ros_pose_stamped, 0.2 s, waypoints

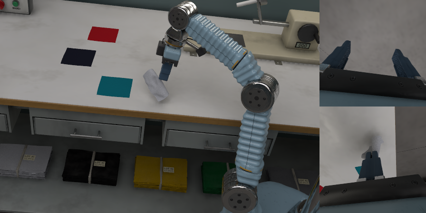R 91 -564 947, 10 -10 -99, 74 67 1, 2. L 425 202 956, 0 0 -100, 0 100 0, 94. Camera 981 214 1768, -59 -51 -63, -72 69 11
right_pose: {position: {x: 0.0913, y: -0.5635, z: 0.9470}, orientation: {x: 0.404, y: 0.912, z: -0.026, w: 0.065}}
right_gripper: {position: 0.0016}
left_pose: {position: {x: 0.4245, y: 0.2022, z: 0.9559}, orientation: {x: 0.000, y: -1.000, z: 0.000, w: 0.001}}
left_gripper: {position: 0.0940}

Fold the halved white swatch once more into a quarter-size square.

right_pose: {position: {x: 0.0806, y: -0.5759, z: 0.9393}, orientation: {x: 0.392, y: 0.909, z: -0.140, w: 0.004}}
right_gripper: {position: 0.0028}
left_pose: {position: {x: 0.4244, y: 0.2023, z: 0.9564}, orientation: {x: 0.000, y: -1.000, z: 0.000, w: 0.000}}
